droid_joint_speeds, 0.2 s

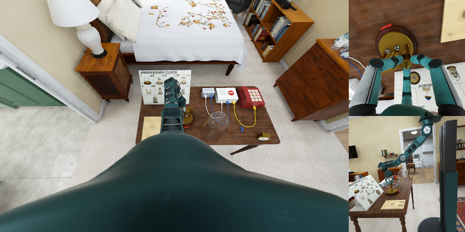R joints 1 42 42 -31 -111 -52, 543 -59 155, 0 -1 -100, 69 73 -1, 20, tips 0 -18 152, 16 9 152, -16 9 152. Torso joints 821. Base. Head -3 62. Camera 94 -3 917, 46 -2 -89, -5 -100 0

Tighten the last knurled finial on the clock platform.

[-0.02, -0.04, 0.08, -0.07, 0.04, -0.17, 0.97, 0.000, -0.014, 0.006, 0.026, 0.010, 0.011, -0.023, 0.010, 0.010, 0.000, 0.000, 0.000, 0.00, 0.00, 0.00]
